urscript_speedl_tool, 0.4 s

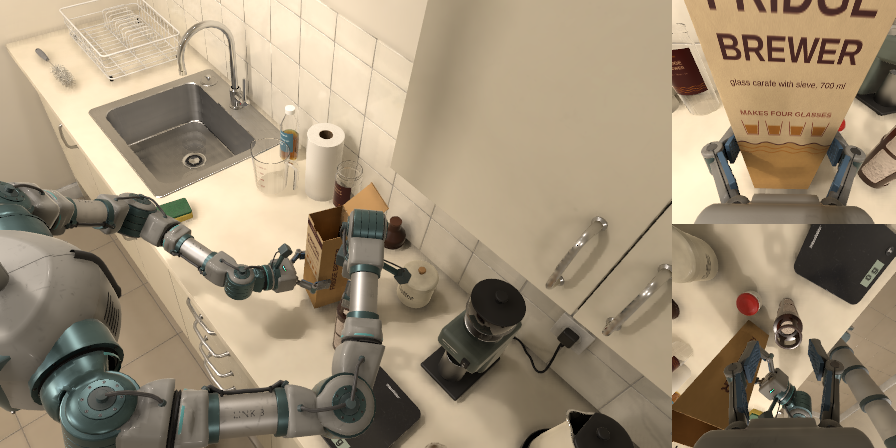R 117 923 600, 0 100 1, -37 1 -93, 62. L 49 1056 750, 90 21 39, 39 0 -92, 88. Base. Camera 1173, 6 76 65, 100 -8 0

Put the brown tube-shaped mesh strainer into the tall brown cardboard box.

speedl(in_tool([-0.002, 0.009, 0.069, -0.02, -0.02, 0.00]), a=5) # right
rq_move(90) # right
speedl(in_tool([0.000, 0.000, 0.000, 0.00, 0.00, 0.00]), a=5) # left
rq_move(32) # left
set_base([0.000, 0.000, 0.000])
